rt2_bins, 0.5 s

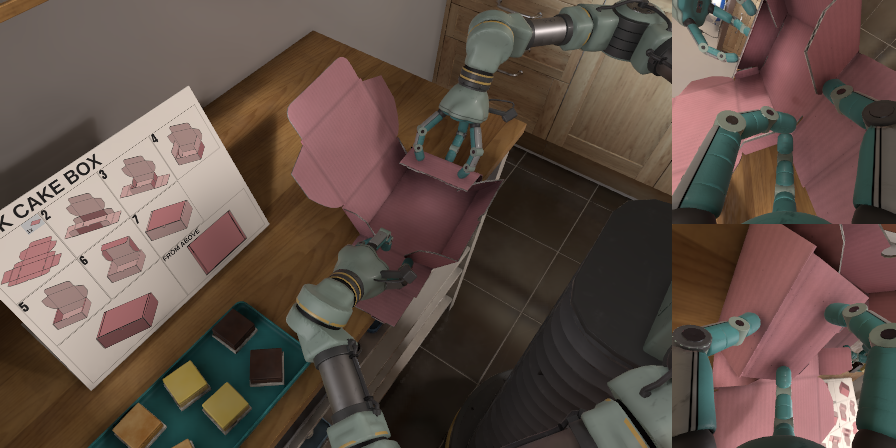R 525 -103 940, -5 45 -89, -8 89 45, 73, tips 0 -34 147, 44 24 147, -43 25 146. L 507 126 924, 9 -93 -35, -88 9 -46, 45, tips 0 49 150, -3 2 133, -34 -18 150. Base. Camera 246 633 1686, 37 -50 -78, -80 -61 1

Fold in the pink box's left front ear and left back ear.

0 128 128 128 128 128 128 123 128 128 128 128 128 128 128 128 128 128 125 134 128 128 128 186 128 121 125 124 130 132 132 129 125 128 128 128
